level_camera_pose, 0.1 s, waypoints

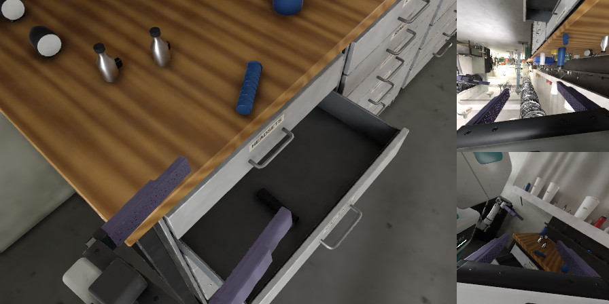R 446 319 222, -98 7 19, 15 -37 92, 128. L -27 382 189, 60 7 80, -79 20 58, 128. Camera 949, -5 84 54, 100 6 0
R612580306402507519515463592128 L493596297560507580421520558128

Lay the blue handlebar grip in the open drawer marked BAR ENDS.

L493596297560507580421520558121
